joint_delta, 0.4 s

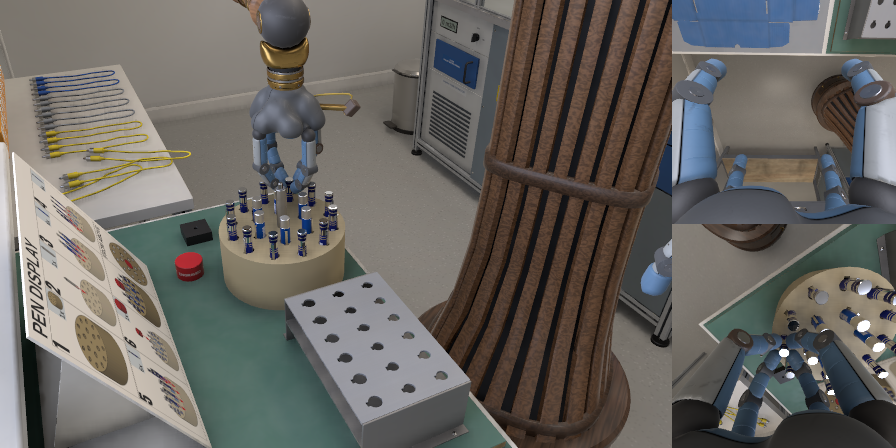R joints 86 81 -100 134 76 -90 68, 456 -394 949, 0 0 -100, 94 -33 0, 17, tips 0 -18 178, 18 0 178, 0 18 178, -18 0 178. L joints 52 101 -87 98 101 -91 148, 701 293 1149, 0 0 -100, 20 -98 0, 195, tips 0 110 179, 110 0 179, 0 -110 179, -110 0 179. Torso joints 350. Camera 1229 142 1482, -72 -41 -56, -50 87 1

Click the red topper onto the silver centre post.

R485550587481595475404511t500492500i508500500m500508501r492500501 L500500500499501499500500
